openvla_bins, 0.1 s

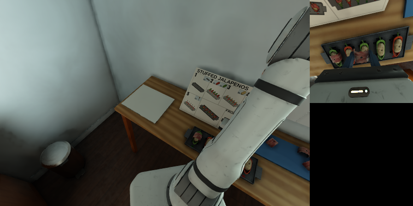R 367 189 709, 1 67 75, 75 49 -44, 43. Base. Head -9 48. Camera 1568, 0 -66 -75

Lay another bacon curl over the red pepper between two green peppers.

115 127 130 127 124 124 90 128 128 128 128 128
